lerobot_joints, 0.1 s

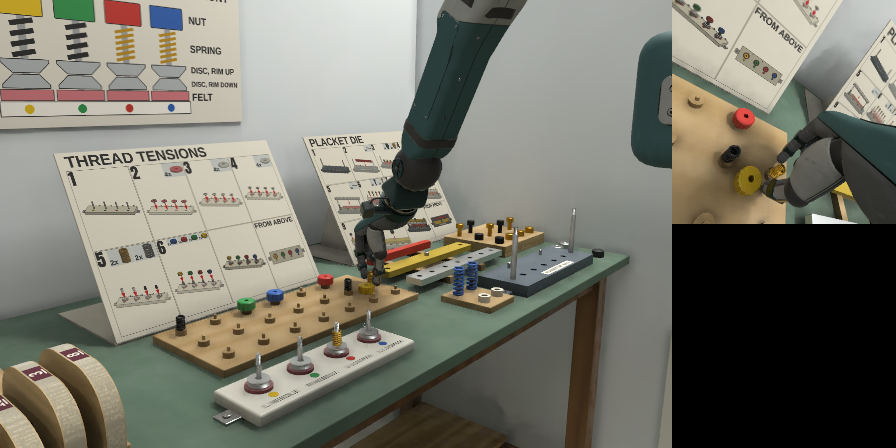R joints 16 77 72 -7 0, 707 -175 35, 2 -1 -100, 96 -28 2, 15, tips 15 26 125, 16 68 126, 6 44 74. Torso joints 804. Camera -18 574 341, 72 -66 -20, -68 -74 0
{"j1.pos": 16.4, "j2.pos": 77.2, "j3.pos": 72.1, "j4.pos": -7.4, "j5.pos": 0.0, "grip.pos": 15, "thumb_x.pos": 15.5, "thumb_y.pos": 26.0, "thumb_z.pos": 124.7, "index_x.pos": 15.8, "index_y.pos": 68.0, "index_z.pos": 125.9, "middle_x.pos": 6.1, "middle_y.pos": 43.6, "middle_z.pos": 74.1, "t1.pos": 804.4}

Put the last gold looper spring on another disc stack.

{"j1.pos": 16.4, "j2.pos": 77.1, "j3.pos": 72.1, "j4.pos": -7.3, "j5.pos": -0.3, "grip.pos": 15, "thumb_x.pos": 15.5, "thumb_y.pos": 25.5, "thumb_z.pos": 124.7, "index_x.pos": 15.0, "index_y.pos": 68.4, "index_z.pos": 125.8, "middle_x.pos": 6.0, "middle_y.pos": 43.5, "middle_z.pos": 73.4, "t1.pos": 804.4}
